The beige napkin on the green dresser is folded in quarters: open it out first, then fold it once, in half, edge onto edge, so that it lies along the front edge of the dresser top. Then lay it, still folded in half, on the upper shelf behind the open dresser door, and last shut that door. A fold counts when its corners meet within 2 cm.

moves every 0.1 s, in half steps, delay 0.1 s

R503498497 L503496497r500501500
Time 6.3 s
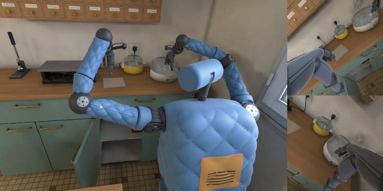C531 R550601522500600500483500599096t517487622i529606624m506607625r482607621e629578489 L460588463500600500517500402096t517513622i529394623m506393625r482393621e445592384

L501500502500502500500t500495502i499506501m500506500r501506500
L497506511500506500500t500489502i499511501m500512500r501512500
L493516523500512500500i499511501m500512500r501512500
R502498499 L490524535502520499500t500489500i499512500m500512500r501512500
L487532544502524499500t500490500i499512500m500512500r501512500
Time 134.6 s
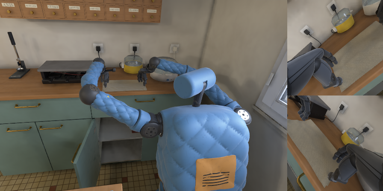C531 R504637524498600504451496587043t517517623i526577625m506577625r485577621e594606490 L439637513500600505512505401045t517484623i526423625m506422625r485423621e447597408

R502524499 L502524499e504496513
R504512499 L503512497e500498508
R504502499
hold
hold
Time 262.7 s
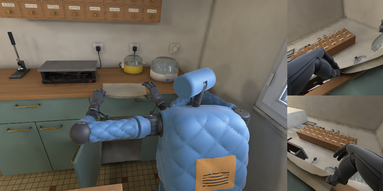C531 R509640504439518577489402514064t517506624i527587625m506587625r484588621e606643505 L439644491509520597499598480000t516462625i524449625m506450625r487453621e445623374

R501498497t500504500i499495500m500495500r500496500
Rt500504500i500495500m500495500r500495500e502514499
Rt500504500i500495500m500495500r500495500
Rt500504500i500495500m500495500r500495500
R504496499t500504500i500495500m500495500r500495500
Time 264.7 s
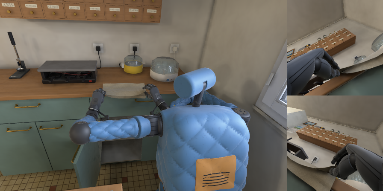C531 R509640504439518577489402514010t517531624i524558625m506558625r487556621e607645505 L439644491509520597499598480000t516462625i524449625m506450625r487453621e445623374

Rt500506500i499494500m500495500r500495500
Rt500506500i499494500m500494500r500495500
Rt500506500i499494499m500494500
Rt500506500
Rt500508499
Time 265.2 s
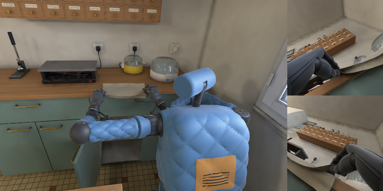C531 R509640504439518577489402514000t517538625i524551625m506550625r487548621e607645505 L439644491509520597499598480000t516462625i524449625m506450625r487453621e445623374

Rt501510497i500494498m500496498
Rt502516494i499490496m500494497
Rt502521492i499487495m500493496
hold
Re502510499
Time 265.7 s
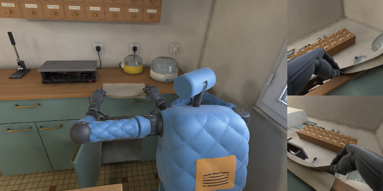C531 R509640504439518577489402514000t516539625i524550625m506549625r487548621e607645505 L439644491509520597499598480000t516462625i524449625m506450625r487453621e445623374

R503500497e504520499
Re504522499
R501500497e504522499
R501500497e504522499
R504500499e504524499
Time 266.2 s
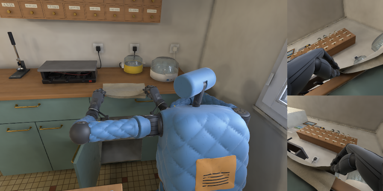C531 R509641504439518577489402514000t516539624i524550625m506548625r487548621e607649505 L439644491509520597499598480000t516462625i524449625m506450625r487453621e444623374

R504500499e504522499
R503500497e503522497
Re503522497
R503500497e503522497
Re503522497
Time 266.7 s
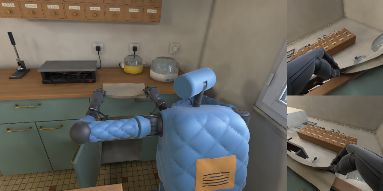C531 R509642503439518577489402514000t516539624i524550625m506548625r487548621e608655505 L439644491509520597499598480000t516462625i524449625m506450625r487453621e445623374

R503500497e503522497
Re503522495
R503500497e503522495
Re503522495
R501500497e505522494
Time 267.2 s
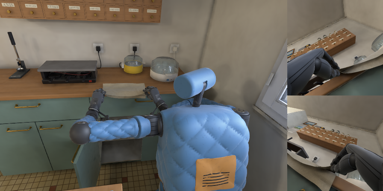C531 R510642503439518577489402514000t516539624i524550625m506548625r487548621e609661504 L439644491509520597499598480000t516462625i524449625m506450625r487453621e445623374

Re504522492
R504500499
hold
R503500497
hold
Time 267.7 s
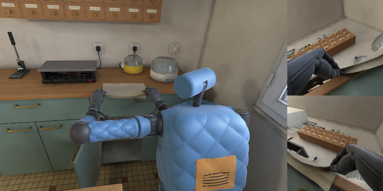C531 R510643503439518577489402514000t516539624i524550625m506548625r487548621e610665502 L439644491509520597499598480000t516462625i524449625m506450625r487453621e444623374

hold
hold
hold
R501486502494500495500
R498472507488500489500
R495460512481502485500e492464509
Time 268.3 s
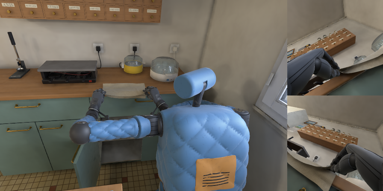C531 R510642503440522577487402517000t516539624i524550625m506548625r487548621e610664502 L439644492509520597499598480000t516462625i524449625m506450625r487453621e444623374

R493454519475502481500e490440514
R489458526474500479500e494428514
R488466535474500479500e500428513
R487474540473500479500e503432510
R489480537473500479500e502436506
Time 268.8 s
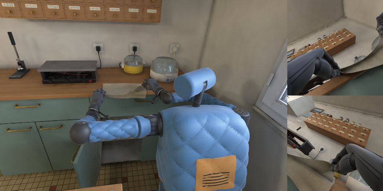C531 R506633511447549569470413539000t516540624i524550625m506549625r487548621e608649505 L439644491509520597499598480000t516462625i524449625m506450625r487453621e445623374

R495498518476500482500e503448503
R502516499481498485500e507460502
R506526492488500489500e507470502
R508526491494500495500e507478502
R506520492497500499500e507484502
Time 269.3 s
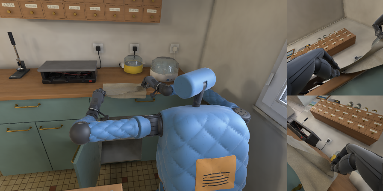C531 R506637514455567559458426553000t516540624i524550625m506549625r487548621e608635506 L439644491509520597499598480000t516462625i524449625m506450625r487453621e445623374

R507510496e504488501
R505504496e502494499
hold
hold
hold
hold
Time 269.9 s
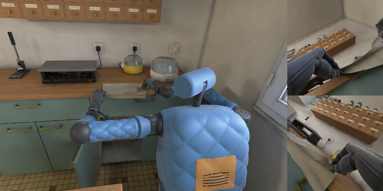C531 R507640513455568558458427553000t516540624i524550625m506549625r487548621e610632506 L439644491509520597499598480000t516462625i524449625m506450625r487453621e445623374

R502496499
R502498499497500499500e502488499
R502500499e502482499
R502500499e502484499
Re502492499
R502498499
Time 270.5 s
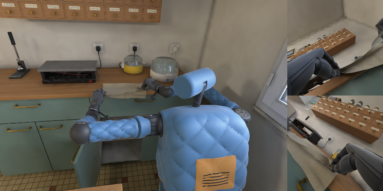C531 R506641513455569557458428554000t516540624i524550625m506549625r487548621e610629506 L439644491509520597499598480000t516462625i524449625m506450625r487453621e445623374

R501500497
R502502499
R504500499
R503500497
R501500497
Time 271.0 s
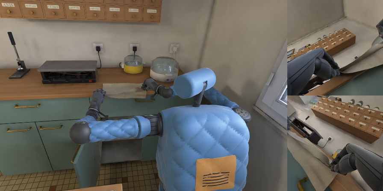C531 R506641513455569557458427554000t516540624i524550625m506549625r487548621e610629506 L439644491509520597499598480000t516462625i524449625m506450625r487453621e445623374

R501502497
hold
R502504499
hold
R502496499500500500500
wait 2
